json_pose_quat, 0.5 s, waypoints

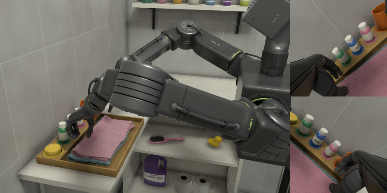R 606 -68 86, 0 0 -100, 100 6 0, 26, tips 12 20 104, 18 58 105, 3 58 105, -11 59 102, -23 60 92. L 593 123 85, 0 0 -100, -100 -6 0, 25, tips 12 -20 105, 18 -58 105, 4 -59 105, -11 -58 102, -23 -60 92. Base. Camera 181 783 538, 27 -88 -39, -95 -30 2
{"right": {"position": [0.606, -0.068, 0.086], "rotation": [0.001, 0.685, 0.729, 0.000], "gripper": 0.026, "thumb": [0.012, 0.020, 0.104], "index": [0.018, 0.058, 0.105], "middle": [0.003, 0.058, 0.105], "ring": [-0.011, 0.059, 0.102], "little": [-0.023, 0.060, 0.092]}, "left": {"position": [0.593, 0.123, 0.085], "rotation": [0.002, 0.729, -0.684, 0.000], "gripper": 0.025, "thumb": [0.012, -0.020, 0.105], "index": [0.018, -0.058, 0.105], "middle": [0.004, -0.059, 0.105], "ring": [-0.011, -0.058, 0.102], "little": [-0.023, -0.060, 0.092]}, "base": [0.000, 0.000, 0.000]}

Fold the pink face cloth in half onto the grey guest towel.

{"right": {"position": [0.523, -0.071, 0.175], "rotation": [0.001, 0.683, 0.731, 0.001], "thumb": [0.012, 0.019, 0.104]}, "left": {"position": [0.510, 0.119, 0.175], "rotation": [0.001, 0.732, -0.681, -0.001], "thumb": [0.013, -0.020, 0.105], "index": [0.018, -0.059, 0.106]}}
